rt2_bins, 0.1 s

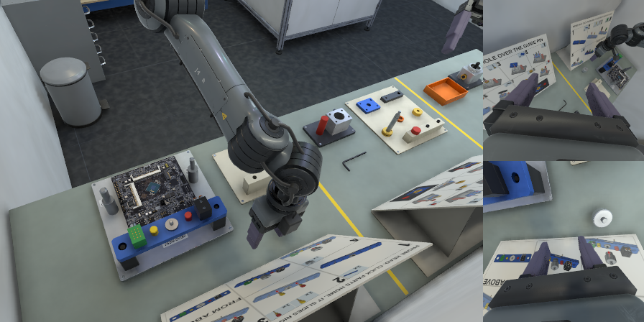R 453 -343 956, -1 -14 -99, 15 98 -14, 56. L 495 107 1238, 32 -68 -66, -84 -53 15, 94. Base. Camera 618 -595 1563, -45 43 -79, 62 78 7

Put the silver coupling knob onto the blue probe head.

0 126 143 127 134 127 127 104 128 128 128 128 128 128 0 128 128 128
